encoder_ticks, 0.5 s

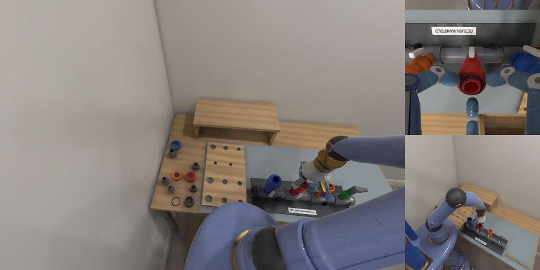R joints 80 29 48 130 -38 35 -63, 334 -213 172, 1 -1 -100, 50 86 0, 41, tips 0 -28 133, 24 14 132, -25 14 133. Torso joints 585. Base. Camera 15 158 843, 61 6 -79, 10 -100 0
2954,2379,2595,3524,1610,2452,1337,41,0,-28,133,24,14,132,-25,14,133,585,0,0,2048

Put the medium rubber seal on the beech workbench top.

2954,2378,2595,3525,1610,2452,1337,28,0,-26,133,17,10,132,-16,10,133,585,0,0,2048
